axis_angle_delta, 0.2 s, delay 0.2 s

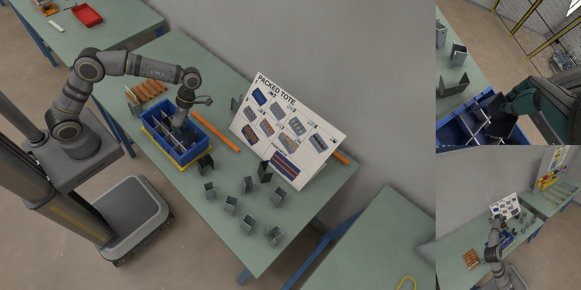R 377 -270 187, 7 3 -100, -98 -20 -8, 0, tips 13 35 105, 16 46 105, 3 44 106. Base. Camera 78 -789 1031, 36 38 -85, 74 -68 0

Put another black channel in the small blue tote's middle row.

position: 0.0 -0.2 -2.5; rotation: -0.29 0.01 0.96 0.3; thumb: 0.0 2.0 -0.9; index: 0.1 -1.3 -0.6; middle: 0.1 -0.6 -0.3
base: 0.0 0.0 0.0
